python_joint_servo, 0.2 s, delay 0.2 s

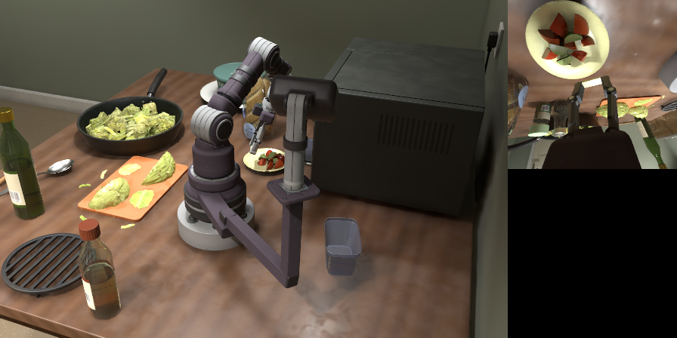R joints -23 51 19 85 -5 58 64, 184 202 68, -35 10 -93, -40 -92 5, 31. Camera -318 -904 719, 35 78 -51, 91 -41 0
arm.servo_j([-0.403, 0.883, 0.324, 1.491, -0.082, 1.020, 1.124])
arm.gripper.move(0.031)

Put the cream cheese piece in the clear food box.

arm.servo_j([-0.388, 0.849, 0.330, 1.517, -0.088, 1.034, 1.126])
arm.gripper.move(0.025)
